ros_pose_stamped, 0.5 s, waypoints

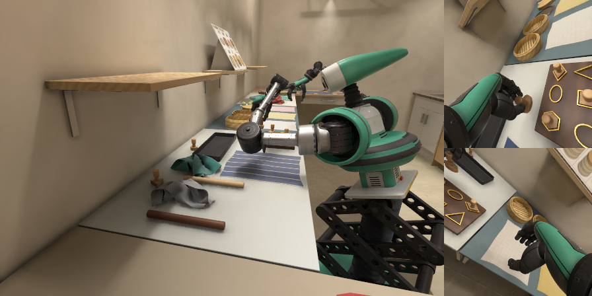R 578 -368 193, 1 0 -100, 84 54 1, 47, tips 15 16 125, 21 78 125, 4 78 125, -12 78 122, -28 80 109. L 548 27 141, 9 -2 -100, -95 29 -9, 14, tips 16 -33 124, 21 -62 125, 4 -61 125, -13 -57 121, -28 -60 109. Base. Camera -166 1050 406, 66 -67 -33, -71 -70 0
right_pose: {position: {x: 0.5782, y: -0.3678, z: 0.1933}, orientation: {x: 0.478, y: 0.878, z: 0.002, w: 0.002}}
right_gripper: {position: 0.0468}
right_thumb: {thumb_x: 0.0145, thumb_y: 0.0159, thumb_z: 0.1245}
right_index: {index_x: 0.0215, index_y: 0.0778, index_z: 0.1253}
right_middle: {middle_x: 0.0040, middle_y: 0.0777, middle_z: 0.1251}
right_ring: {ring_x: -0.0125, ring_y: 0.0779, ring_z: 0.1218}
right_little: {little_x: -0.0278, little_y: 0.0804, little_z: 0.1090}
left_pose: {position: {x: 0.5485, y: 0.0265, z: 0.1411}, orientation: {x: -0.597, y: 0.801, z: -0.032, w: 0.030}}
left_gripper: {position: 0.0140}
left_thumb: {thumb_x: 0.0156, thumb_y: -0.0327, thumb_z: 0.1243}
left_index: {index_x: 0.0210, index_y: -0.0621, index_z: 0.1254}
left_middle: {middle_x: 0.0038, middle_y: -0.0613, middle_z: 0.1249}
left_ring: {ring_x: -0.0126, ring_y: -0.0569, ring_z: 0.1212}
left_little: {little_x: -0.0279, little_y: -0.0596, little_z: 0.1091}
base: {forward: 0.0000, left: 0.0000, turn_left: 0.000}

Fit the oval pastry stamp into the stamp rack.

right_pose: {position: {x: 0.5784, y: -0.3675, z: 0.1931}, orientation: {x: 0.478, y: 0.878, z: 0.003, w: 0.001}}
right_gripper: {position: 0.0470}
right_thumb: {thumb_x: 0.0146, thumb_y: 0.0160, thumb_z: 0.1246}
right_middle: {middle_x: 0.0040, middle_y: 0.0776, middle_z: 0.1249}
right_ring: {ring_x: -0.0124, ring_y: 0.0785, ring_z: 0.1217}
right_little: {little_x: -0.0273, little_y: 0.0795, little_z: 0.1095}
left_pose: {position: {x: 0.5394, y: -0.0514, z: 0.1143}, orientation: {x: -0.585, y: 0.811, z: 0.006, w: 0.003}}
left_gripper: {position: 0.0002}
left_thumb: {thumb_x: 0.0154, thumb_y: -0.0385, thumb_z: 0.1224}
left_index: {index_x: 0.0207, index_y: -0.0589, index_z: 0.1242}
left_middle: {middle_x: 0.0037, middle_y: -0.0602, middle_z: 0.1248}
left_ring: {ring_x: -0.0126, ring_y: -0.0568, ring_z: 0.1212}
